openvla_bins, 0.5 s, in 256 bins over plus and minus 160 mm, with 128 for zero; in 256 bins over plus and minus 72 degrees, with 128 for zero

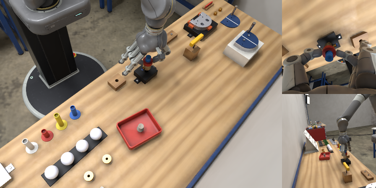R 27 -131 921, -9 51 85, -95 20 -22, 38, tips 0 -32 158, 30 103 174, 0 30 161, -30 102 174. Camera 809, 9 -51 -86

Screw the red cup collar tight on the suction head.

133 97 76 128 128 128 144 128 107 143 128 141 117 128 151 143 128 144 117
